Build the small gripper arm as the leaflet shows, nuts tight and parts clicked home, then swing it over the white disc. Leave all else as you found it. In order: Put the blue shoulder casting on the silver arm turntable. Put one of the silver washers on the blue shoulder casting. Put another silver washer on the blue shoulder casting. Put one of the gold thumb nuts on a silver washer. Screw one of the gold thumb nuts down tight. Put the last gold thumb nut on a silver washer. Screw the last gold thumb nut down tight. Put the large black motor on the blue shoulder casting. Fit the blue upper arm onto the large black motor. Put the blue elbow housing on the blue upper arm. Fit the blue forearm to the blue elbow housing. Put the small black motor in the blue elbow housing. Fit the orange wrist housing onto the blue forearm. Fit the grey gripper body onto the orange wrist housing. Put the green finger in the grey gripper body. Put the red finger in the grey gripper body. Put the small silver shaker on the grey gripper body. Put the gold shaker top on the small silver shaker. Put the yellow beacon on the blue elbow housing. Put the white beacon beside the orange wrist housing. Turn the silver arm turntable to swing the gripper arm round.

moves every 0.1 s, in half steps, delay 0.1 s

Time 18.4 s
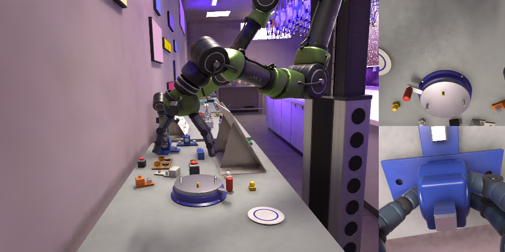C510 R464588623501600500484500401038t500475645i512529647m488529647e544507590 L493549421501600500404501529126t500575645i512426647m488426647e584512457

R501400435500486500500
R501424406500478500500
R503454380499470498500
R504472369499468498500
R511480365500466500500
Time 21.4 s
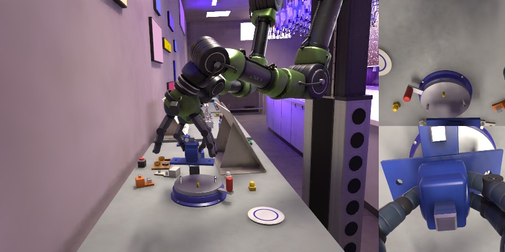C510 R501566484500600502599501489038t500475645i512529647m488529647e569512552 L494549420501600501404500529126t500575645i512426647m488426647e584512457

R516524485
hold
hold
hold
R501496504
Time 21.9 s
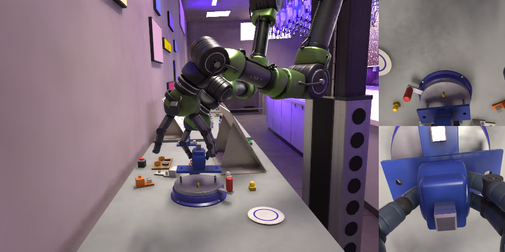C510 R504570480499600502600501495038t500475645i512529647m488529647e569512552 L493549420501600501404500529126t500575645i512426647m488426647e584512457

hold
hold
hold
R502498506
hold
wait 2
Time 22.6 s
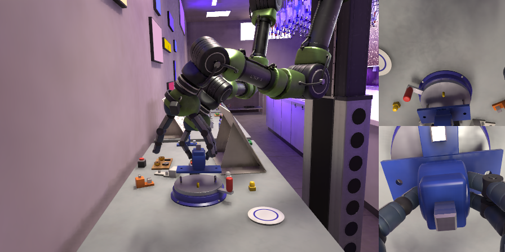C510 R504571480499600502600501495038t500475645i512529647m488529647e570512552 L493549420501600501404500529126t500575645i512426647m488426647e584512457

hold
R501500504499500498500
R499504504
R497508505501500498500
R497512503501500498500
R497512503
R497512503499502498500
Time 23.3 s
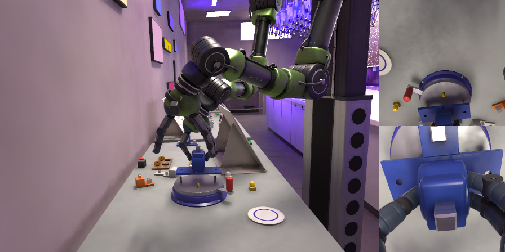C510 R503573481501600502600499495038t500475645i512529647m488529647e569511551 L493549420501600501404500529126t500575645i512426647m488426647e584512457

R499508502
R499506502499500498500
R501500502499500498500
hold
hold
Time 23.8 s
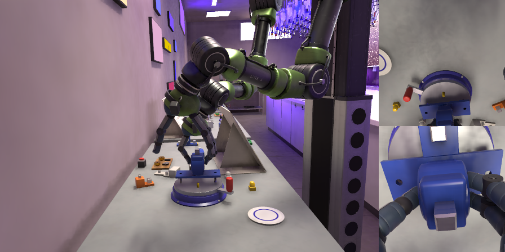C510 R503575481502600502600498495038t500475645i512529647m488529647e568511551 L493549420501600501404500529126t500575645i512426647m488426647e584512457

hold
R501496504
R499498504
hold
R499500502
R501500502
R501504502
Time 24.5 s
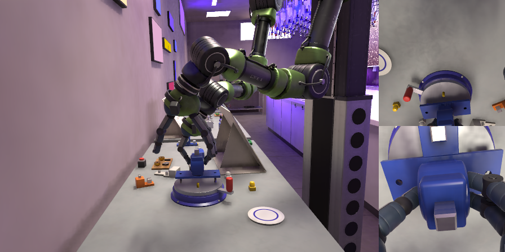C510 R502575481502600502600498494038t500475645i512529647m488529647e568511551 L493549420501600501404500529126t500575645i512426647m488426647e584512457

R502506501
R502508501
R502508501
R501508502
R501508502
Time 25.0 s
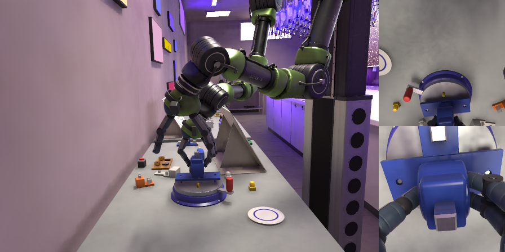C510 R502577481502600502600498495038t500475645i512529646m488529647e568511550 L493549420501600501404500529126t500575645i512426647m488426647e584512457

R501508502
R501506504
R501506504
R501508504
R501508504t500525491i500475491m500474491
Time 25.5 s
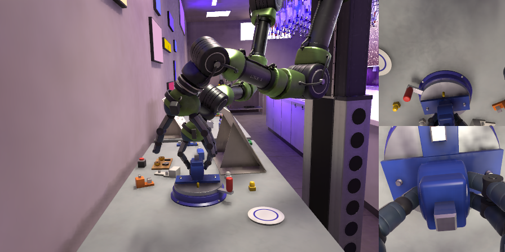C510 R502580481503600502600498495038t500475645i512529647m488529647e567511550 L493549420501600501404500529126t500575645i512426647m488426647e584512457

R502508501
R503506503
R502506501
R501508504
R501508502
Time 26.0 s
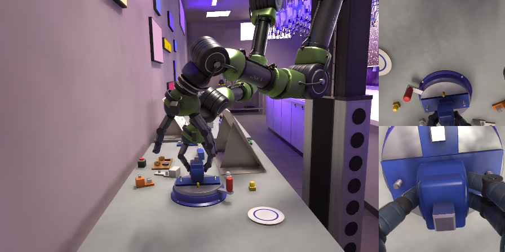C510 R502582481502600502600498495038t500474645i512529646m488529646e567510550 L494549420501600501404500529126t500575645i512426647m488426647e584512457

R501496502
hold
hold
hold
hold
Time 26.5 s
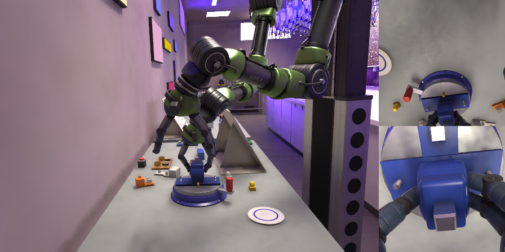C510 R502582481502600502600498495038t500474645i512529646m488529646e567510550 L493549420501600501404500529126t500575645i512426647m488426647e584512457

hold
Rt500525491i500477492m500476492
R501498504t500512496i500488497m500488497
Rt500499500i500500501m500500501
Rt500498500i500501500m500502500
Rt500498500i500503500m500503500
Rt500497500i500503499m500503499
Rt500489500i500508499m500508499
Rt500487500i500510500m500510500
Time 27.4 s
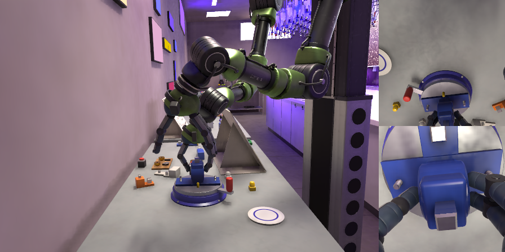C510 R502582481502600502600498494049t500468645i512534646m488534646e567510550 L493549420501600501404500529126t500575645i512426647m488426647e584512457

R502500501i500507500m500507500
hold
Ri500501500
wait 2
R501472504
R502442506
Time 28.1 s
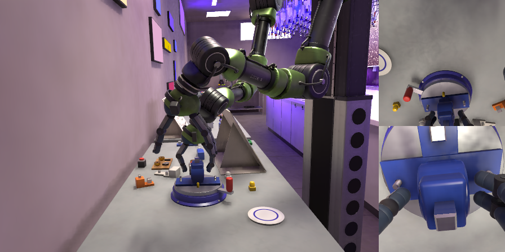C510 R502582481502600502600498494066t500458645i512541646m488541646e567511550 L493549420501600501404500529126t500575645i512426647m488426647e584512457

R496410514499506498500
R487400525499512498500
R472420540499524496500
R459454552499534496500
R452486563500542494500
